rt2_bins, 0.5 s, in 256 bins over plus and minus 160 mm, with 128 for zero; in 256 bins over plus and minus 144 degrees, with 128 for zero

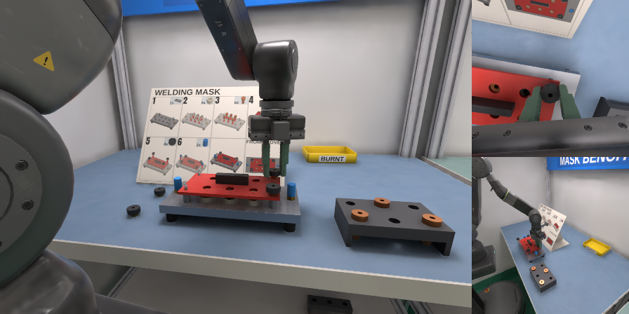R 499 -148 86, 0 0 -100, 37 -93 0, 25. Base. Camera -9 -212 265, 92 28 -28, 28 -96 -2

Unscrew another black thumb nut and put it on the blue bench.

0 128 127 128 128 128 185 255 128 128 128
